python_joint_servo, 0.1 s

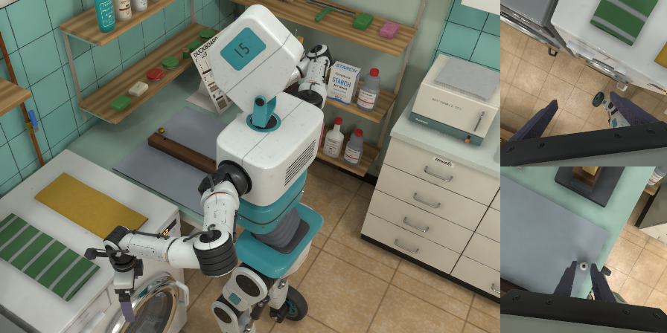R joints 91 72 -118 138 -114 76 138, 290 -292 846, 3 -8 -100, -93 -37 0, 34. L joints 55 136 -78 130 100 -64 35, 150 517 947, 0 0 -100, 64 -77 -1, 128. Torso joints 386. Base. Camera -519 990 2254, 38 -60 -71, -82 -57 5
right.servo_j([1.583, 1.251, -2.057, 2.404, -1.992, 1.319, 2.415])
right.gripper.move(0.034)
left.servo_j([0.961, 2.367, -1.366, 2.273, 1.752, -1.124, 0.610])
left.gripper.move(0.128)
torso.move(0.386)
base.move(0.000, 0.000, 0.000)

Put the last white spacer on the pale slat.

right.servo_j([1.576, 1.249, -2.059, 2.396, -2.000, 1.311, 2.412])
